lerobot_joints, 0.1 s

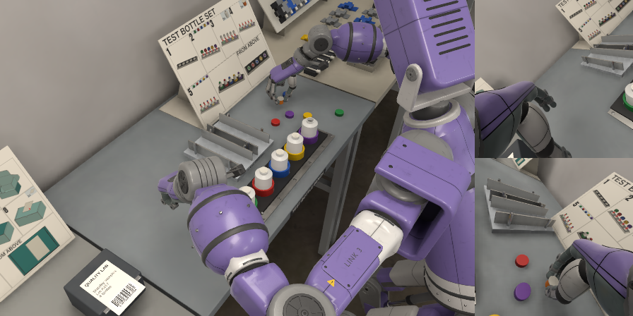R joints 89 60 -61 96 82 -58 -10, 562 -241 44, 0 0 -100, 76 65 0, 11, tips 15 34 124, 24 60 126, 6 61 125, -10 41 62. L joints 124 91 -87 121 -95 62 -164, 451 346 152, 0 0 -100, -96 27 0, 80, tips 15 1 124, 24 -94 126, 6 -94 125, -10 -40 66. Torso joints 399. Base. Camera -17 792 922, 42 -58 -70, -81 -58 -1
{"right_j1.pos": 88.9, "right_j2.pos": 59.9, "right_j3.pos": -60.9, "right_j4.pos": 96.5, "right_j5.pos": 81.5, "right_j6.pos": -57.6, "right_j7.pos": -9.6, "right_grip.pos": 11, "right_thumb_x.pos": 14.8, "right_thumb_y.pos": 34.4, "right_thumb_z.pos": 124.2, "right_index_x.pos": 23.8, "right_index_y.pos": 59.9, "right_index_z.pos": 125.6, "right_middle_x.pos": 6.1, "right_middle_y.pos": 60.7, "right_middle_z.pos": 125.0, "right_ring_x.pos": -9.9, "right_ring_y.pos": 40.7, "right_ring_z.pos": 61.9, "left_j1.pos": 124.4, "left_j2.pos": 91.4, "left_j3.pos": -86.5, "left_j4.pos": 121.2, "left_j5.pos": -95.4, "left_j6.pos": 62.3, "left_j7.pos": -163.6, "left_grip.pos": 83, "left_thumb_x.pos": 15.2, "left_thumb_y.pos": 0.6, "left_thumb_z.pos": 124.2, "left_index_x.pos": 24.0, "left_index_y.pos": -93.7, "left_index_z.pos": 125.7, "left_middle_x.pos": 6.1, "left_middle_y.pos": -94.2, "left_middle_z.pos": 125.4, "left_ring_x.pos": -9.9, "left_ring_y.pos": -39.8, "left_ring_z.pos": 65.7, "t1.pos": 399.4, "forward.pos": 0.0, "left.pos": 0.0, "turn_left.pos": 0.0}

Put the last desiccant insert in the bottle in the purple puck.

{"right_j1.pos": 91.6, "right_j2.pos": 63.7, "right_j3.pos": -62.1, "right_j4.pos": 106.1, "right_j5.pos": 82.0, "right_j6.pos": -59.3, "right_j7.pos": -4.1, "right_grip.pos": 0, "right_thumb_x.pos": 15.8, "right_thumb_y.pos": 41.0, "right_thumb_z.pos": 122.2, "right_index_x.pos": 23.0, "right_index_y.pos": 55.7, "right_index_z.pos": 124.2, "right_middle_x.pos": 6.0, "right_middle_y.pos": 57.4, "right_middle_z.pos": 123.5, "right_ring_x.pos": -9.9, "right_ring_y.pos": 41.2, "right_ring_z.pos": 59.2, "left_j1.pos": 124.5, "left_j2.pos": 91.4, "left_j3.pos": -86.4, "left_j4.pos": 121.2, "left_j5.pos": -95.3, "left_j6.pos": 62.5, "left_j7.pos": -163.6, "left_grip.pos": 82, "left_thumb_x.pos": 15.2, "left_thumb_y.pos": 0.5, "left_thumb_z.pos": 124.3, "left_index_x.pos": 23.9, "left_index_y.pos": -93.0, "left_index_z.pos": 125.6, "left_middle_x.pos": 6.1, "left_middle_y.pos": -94.4, "left_middle_z.pos": 125.4, "left_ring_x.pos": -9.9, "left_ring_y.pos": -39.8, "left_ring_z.pos": 65.8, "t1.pos": 398.2, "forward.pos": -0.2, "left.pos": 0.2, "turn_left.pos": 0.0}
